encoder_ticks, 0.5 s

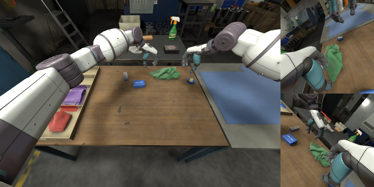R joints 99 64 -73 107 68 -60 26, 753 -300 1004, 0 0 -100, 94 34 0, 44, tips 21 26 153, 30 90 154, 6 90 154. L joints 101 15 -76 57 93 -60 -35, 902 -77 921, -1 0 -100, -34 94 0, 49, tips 21 -23 153, 30 -93 155, 5 -93 154. Torso joints 456. Base. Head 0 50. Camera 205 0 1409, 64 0 -77, 0 -100 0
3169,2777,1222,3269,2827,1363,2341,44,21,26,153,30,90,154,6,90,154,3195,2214,1188,2694,3106,1369,1650,49,21,-23,153,30,-93,155,5,-93,154,456,0,0,2048,2049,2621

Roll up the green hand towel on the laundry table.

3169,2777,1223,3270,2827,1363,2341,44,21,26,153,30,90,154,6,90,154,3179,2106,1217,2510,3146,1340,1452,52,21,-22,153,30,-94,155,5,-94,154,456,0,0,2048,2047,2620
